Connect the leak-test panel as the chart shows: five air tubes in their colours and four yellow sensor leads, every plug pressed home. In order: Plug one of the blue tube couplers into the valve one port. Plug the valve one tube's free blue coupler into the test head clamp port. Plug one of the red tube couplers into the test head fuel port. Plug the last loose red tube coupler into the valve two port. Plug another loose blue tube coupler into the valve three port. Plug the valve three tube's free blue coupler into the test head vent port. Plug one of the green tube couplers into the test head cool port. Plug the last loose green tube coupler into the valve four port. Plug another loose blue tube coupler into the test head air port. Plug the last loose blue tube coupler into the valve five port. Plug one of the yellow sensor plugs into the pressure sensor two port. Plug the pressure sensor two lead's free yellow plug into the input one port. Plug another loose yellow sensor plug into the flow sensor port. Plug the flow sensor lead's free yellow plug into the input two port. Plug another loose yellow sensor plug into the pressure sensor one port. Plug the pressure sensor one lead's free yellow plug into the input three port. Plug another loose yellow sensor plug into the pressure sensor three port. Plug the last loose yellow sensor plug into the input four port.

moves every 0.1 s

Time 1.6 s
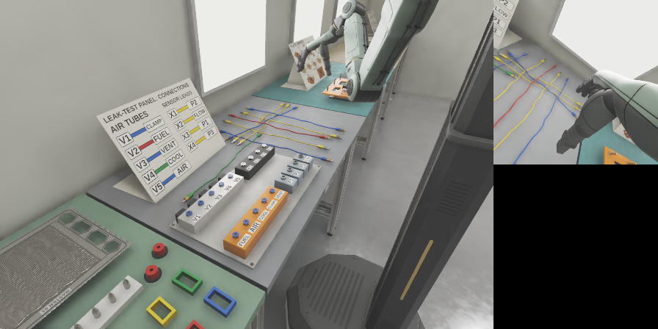C533 R575579560501600500417501556115t519487648i527625649m505626650r484626645e600574479

hold
Rm500498500
Ri497500500m500477498r500488501
Ri495500500m501448482r500451492
Ri493500499m502436455r502430465
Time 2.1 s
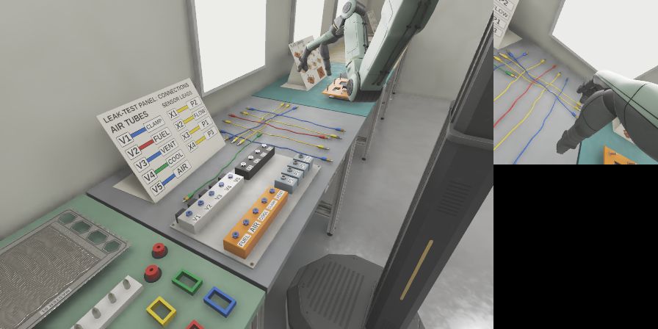C533 R575579560501600500417501556099t519487648i523624649m506585640r483592643e600574479

Rm502453450r503440438
Rm502480464r504472445
hold
Rm500498492r500500491
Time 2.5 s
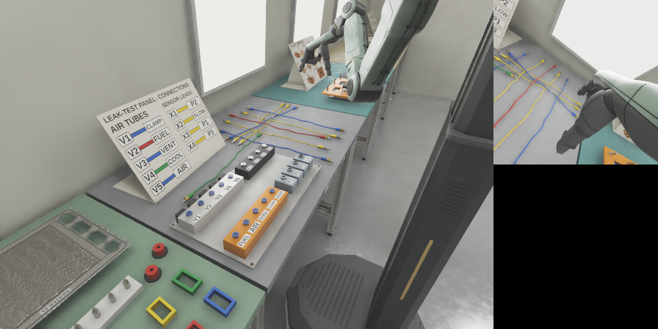C533 R575579560501600500417501556081t520487647i520621650m508553595r487548581e600574479

Rm500500495
Rm500500496 B497500500
B490500500
B480500501
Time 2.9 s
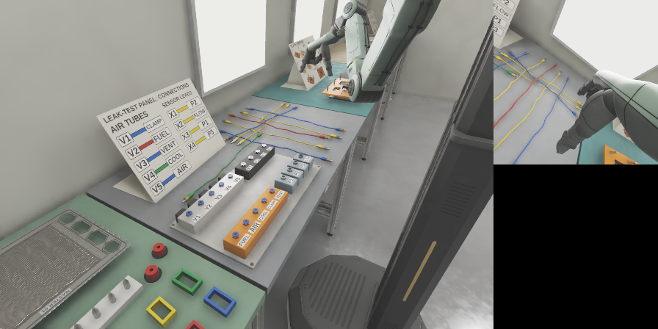C533 R576579559501600500417501556081t520487647i520621650m508552590r487548580e602574478

B471500502
B463500502
B455500502
B449500502
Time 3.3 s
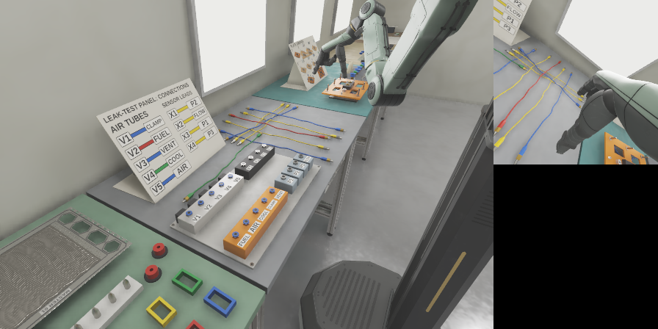C533 R591579548501600500417501556081t520487647i520621650m508552590r487548580e615574469

B445500502
B443500503
B442500503
B442500503
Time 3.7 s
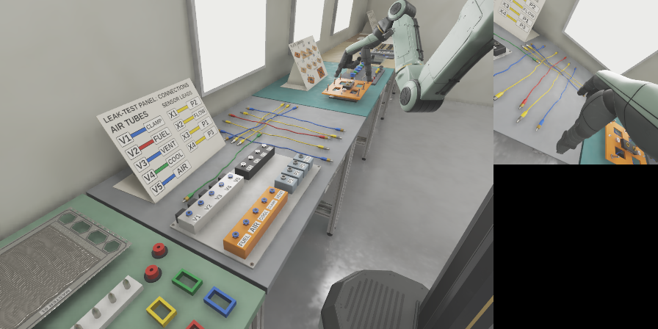C533 R612579534501600500416501555081t520487647i520621650m508552590r487548580e635574455

B445500503
B449500502
B455500502
B462500502
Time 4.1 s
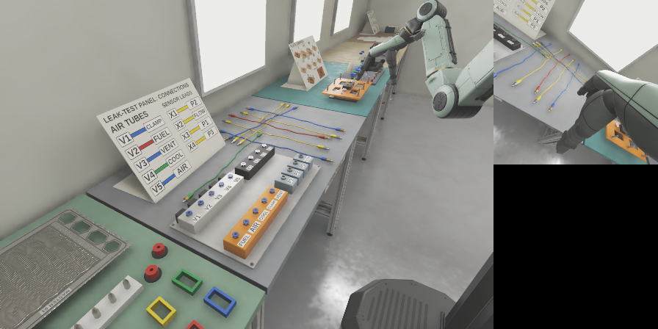C533 R628579523500600500416500554081t520487647i520621650m508552590r487548580e654574443

B470500501
B479500501
B489500500
hold
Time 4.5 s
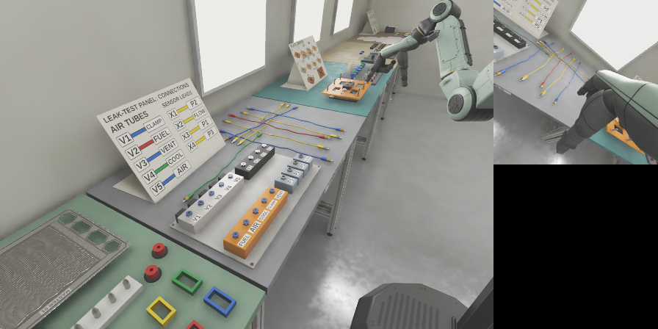C533 R636579517500600500416500554081t520487647i520621650m508552590r487548580e662574437

hold
hold
hold
hold
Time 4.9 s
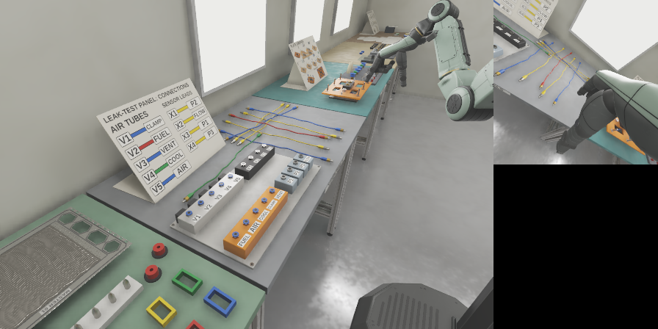C533 R635579518501600500416501554081t520487647i520621650m508552590r487548580e662574437

hold
hold
hold
R500502500
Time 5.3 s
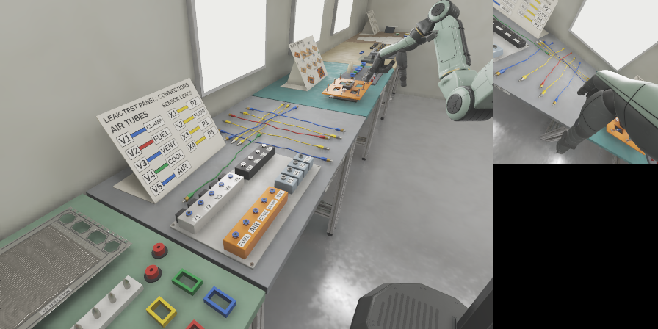C533 R635579518501600500416501554081t520487647i520621650m508552590r487548580e662574437

R500507500e500508500
R500515500e500516501
R500522500e500521499
R500526500e500522497
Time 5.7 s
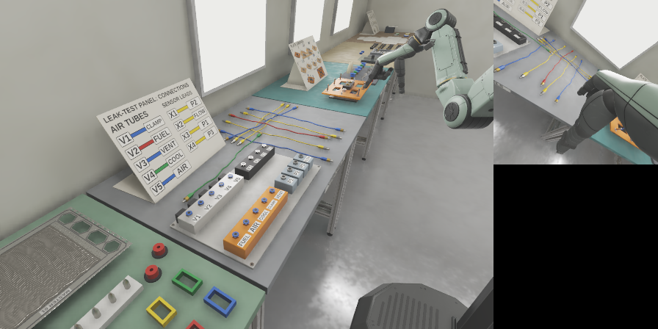C533 R635587518501600500416501554081t520487647i520621650m508552590r487548580e662580437

R500523500e500521498
R500519500e500520500
R500518500e500520500
R500519500e500520500
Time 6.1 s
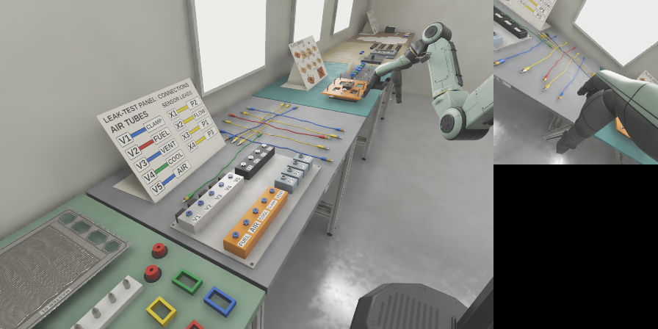C533 R635597518501600500416501554081t520487647i520621650m508552590r487548580e662589436

R500519500e500520500
R500515500e500519503
R500507500e500512503
hold
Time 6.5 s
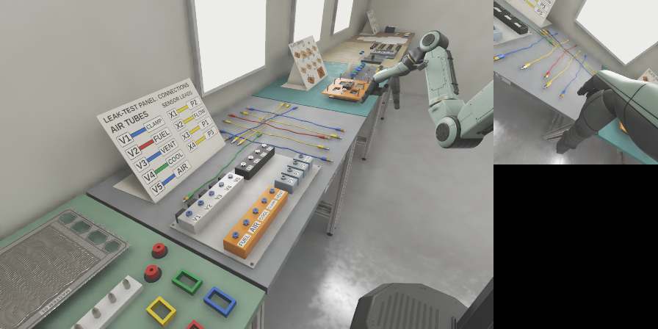C533 R635602518501600500416500554081t520487647i520621650m508552590r487548580e662597437

hold
R500501499
hold
Rt500501500i499500500
R497502501500504500500t500504501i500497500
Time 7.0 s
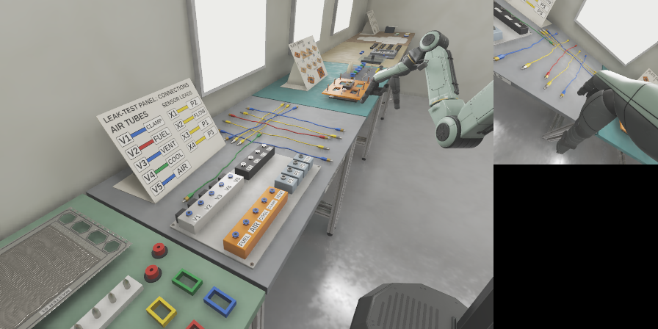C533 R635602518501600500416501554081t520487647i520621650m508552590r487548580e662596437

R494505502501509499500t500507501i500494500
R491507503502513498500t500509501i500491500
R488508504503516498500t500510501i500490500
R487509505503517498500t500511500i500490500
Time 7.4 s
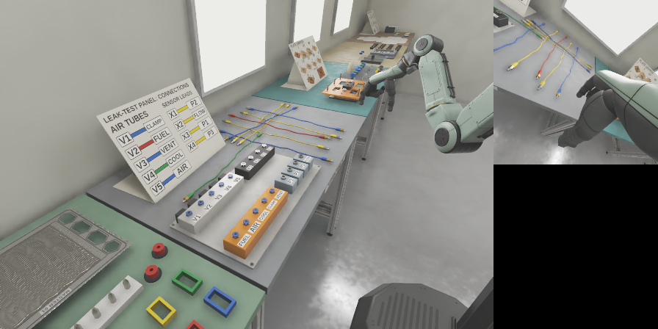C533 R632605519503600502428501569065t520497649i519610650m508552590r487548580e659599433

R488509505502517498500t500511500i500490500
R488509505502517498500t500510500i500489500
R487509504502517497500t500509500i500489500
R487509504502517497500t500510500i500489500
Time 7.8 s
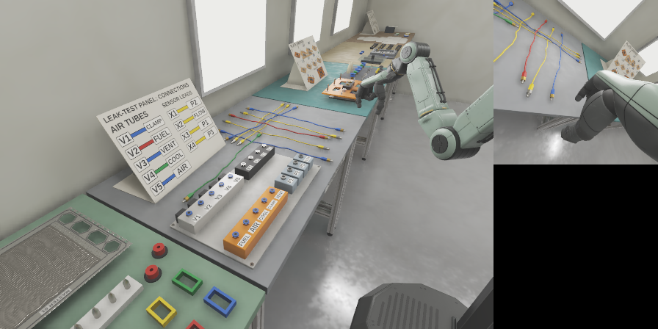C533 R626609522507600502449502586046t520510649i520597650m508552590r487548580e654601428

R488509504502517497500t500509500i500489500
R488509505502518497500t499509500i500489500
R487509505502518497500t500510500i500494500
R487509505501517497500t500510500i500495500
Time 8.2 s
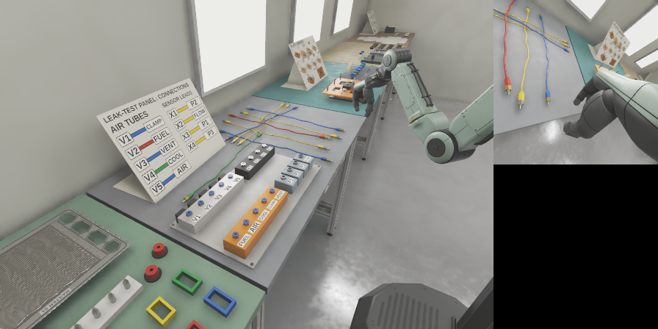C533 R622612524511599502471501596030t519520649i520585650m508552590r487548580e649601426

R488509505501517497500t500502500
R488508505501517497500t501506498i502489498m500500498r500500498
R487509505500517497500t500502500i500499500m500501500r500500499
R487509505500517497500t500505500i500501500m500500501
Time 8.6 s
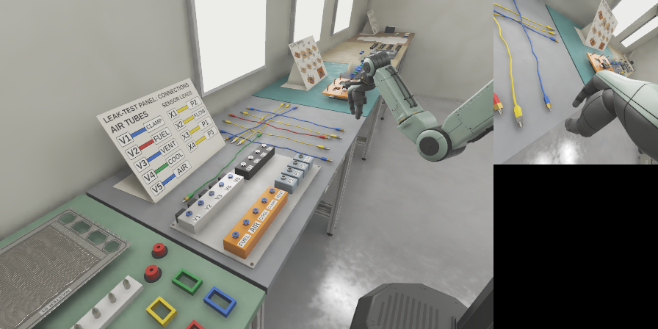C533 R616617526516599498501502600017t520529648i521577649m508552588r487548579e642600428

R488509506500517497500t500507499i500495499m500500499r500500499
R488509506499517497500t500502500i500502500m500500499r500501500
R488508506499517497500i500502500m500500501r500500501
R488509505500517497500i499505501m500500502
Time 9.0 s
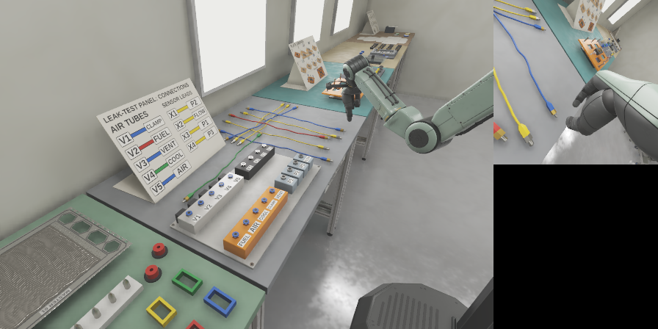C533 R611621529519598492528503596015t520532648i521580650m508553589r487549579e635595433

R488509505500517497500m500500501
R489508505499516497500
R489508505499515498500
R492506504499511499500
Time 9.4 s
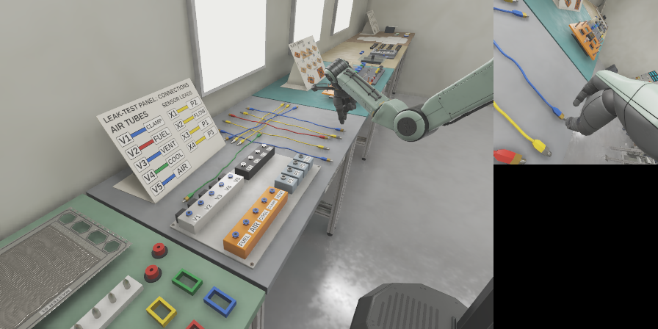C533 R606625531520597486551502586017t520531649i520582650m508553590r487548580e627588440

R495503502499507499500
R498502501500504499500
hold
R500500500
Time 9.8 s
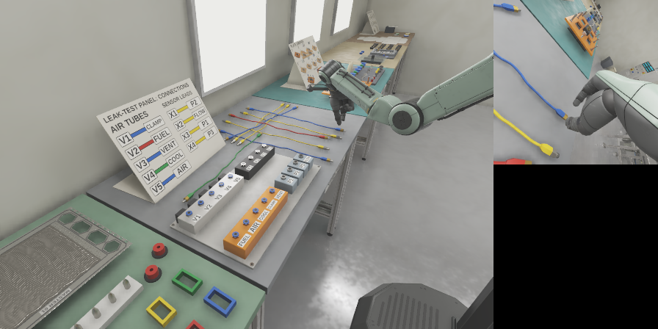C533 R604626532521596484558502582017t520531649i520582650m508553590r487548580e625585442

hold
hold
R499508500
R497519501
R497522500499499501500
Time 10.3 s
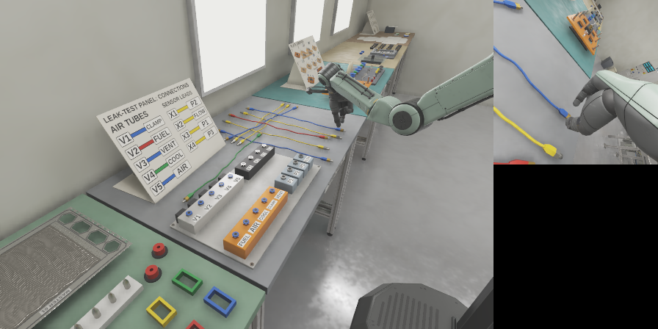C533 R604630532521596483557502582017t520531649i520582650m508553590r487548580e624585442

R499518499
R501511499
R501504500
hold
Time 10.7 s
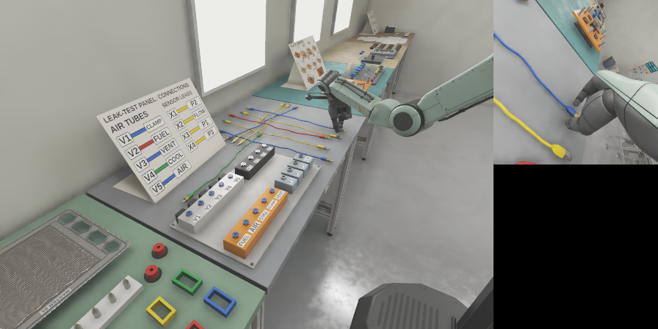C533 R604635532520597483557503582017t520531649i520582650m508553590r487548580e625586442

Rt500501500i500499500
Rt500504500i501495500
Rt500505500i501494500
Rt500505500i501494500
Rt500504500i501494500
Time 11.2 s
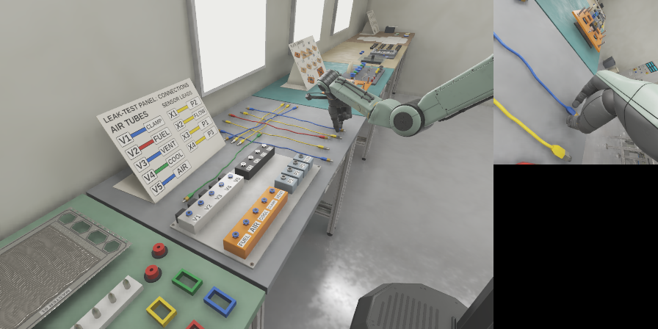C533 R604635532520597483557503582011t520535649i521577650m508553590r487548580e625586442

Rt500504500i501494500
Rt500504500i501494500
Rt499504500i500494500
Rt499504500i500494500
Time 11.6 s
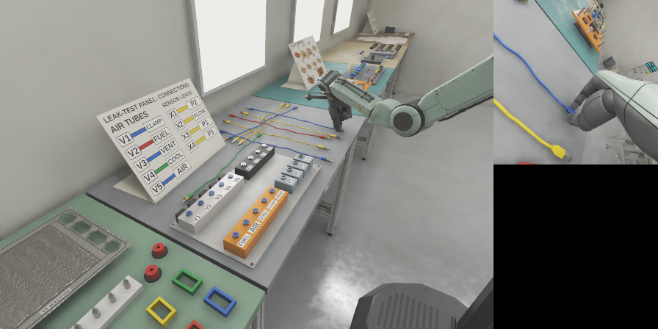C533 R604635532520597483557503582003t520540649i522571651m508553590r487548580e625586442

Rt500504500i501493500
Rt500501500i500497499
Rt501504498i501494497m500500499r500500499
Rt501506498i501493497m500499496r500500496
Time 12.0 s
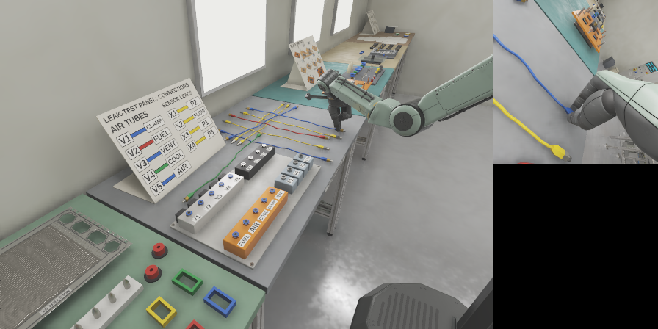C533 R604635532520597483557503582000t519541649i522566651m508553590r487548580e625586442

Ri501495497
Rm500500496r500500496
Rm500500496r500500497
Rm500500496r500500497
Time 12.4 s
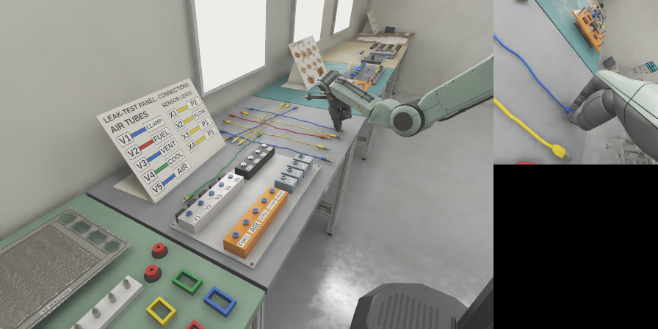C533 R604635532520597483557503582000t519542649i522567650m508552585r487548575e625586442

Rm500500496r500501497
hold
Rm500501498r500501498
hold
Rm500501499r500501499
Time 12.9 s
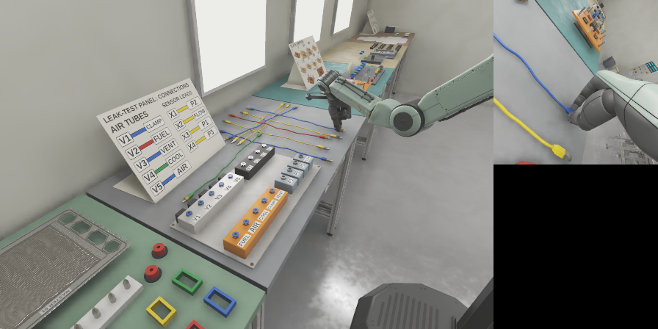C533 R604635532520597483557503582000t519542649i522567650m508553580r487549571e625586442

R507500496500499500500
R517500490501496500500
R529501483
R538501477500498499500
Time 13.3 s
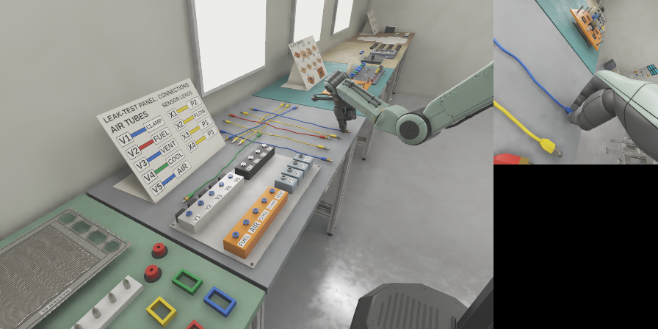C533 R611635528520597485554502584000t519542648i522566650m508553579r487550571e631592436

R543505475
R543510474
R533518479
R519523489i501496499
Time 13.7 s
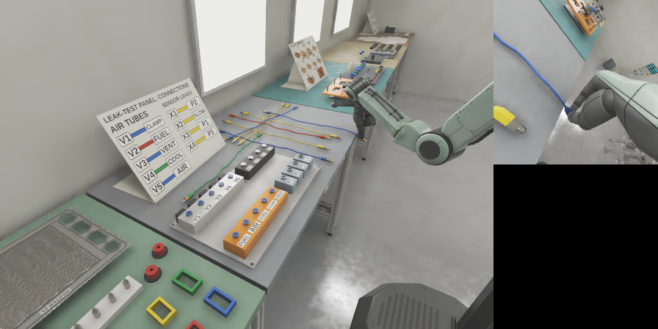C533 R627639517521597485553502585000t520545648i522563649m508553579r487550571e642601423

R508515496t500499500i500503500m500500501r500500501
Rt499496501i499506501m500498504r500499505
R499497500t499492501i498509501m500499506r500499506
R498492501t500491501i499509501m500500506r500499506
